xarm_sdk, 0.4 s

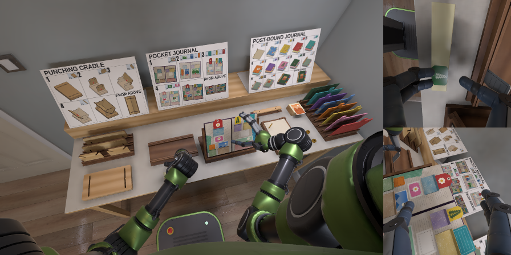R 461 -296 1036, 75 63 -18, 41 -24 88, 126, tips 0 -74 146, 12 73 147, -12 73 147. L 388 -26 860, -1 0 -100, 100 5 -1, 42, tips 0 29 129, 12 -29 131, -12 -31 131. Base. Camera 97 -13 1704, 52 -9 -85, -18 -98 0
right.set_servo_cartesian([460.7, -295.6, 1035.7, 101.8, -26.0, 124.6])
right.set_gripper_position(850)
right.move_thumb(0.0, -73.9, 145.7)
right.move_index(11.5, 72.5, 146.8)
right.move_middle(-11.5, 72.6, 146.8)
left.set_servo_cartesian([387.5, -26.0, 860.0, -179.5, 0.2, 93.1])
left.set_gripper_position(284)
left.move_thumb(0.0, 29.3, 129.4)
left.move_index(11.5, -29.0, 130.7)
left.move_middle(-11.5, -30.9, 131.0)
base.move(0.0, 0.0, 0.0)

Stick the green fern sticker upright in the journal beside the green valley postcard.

right.set_servo_cartesian([462.5, -295.9, 1034.9, 101.9, -26.1, 124.6])
right.set_gripper_position(847)
right.move_thumb(0.0, -74.0, 145.6)
right.move_index(11.5, 73.0, 147.2)
right.move_middle(-11.5, 73.1, 147.2)
left.set_servo_cartesian([389.8, -25.9, 856.3, -179.9, 0.1, 93.2])
left.set_gripper_position(251)
left.move_thumb(0.0, 29.3, 129.9)
left.move_index(11.5, -27.0, 131.7)
left.move_middle(-11.5, -22.0, 130.0)
base.move(0.2, -0.2, 0.0)
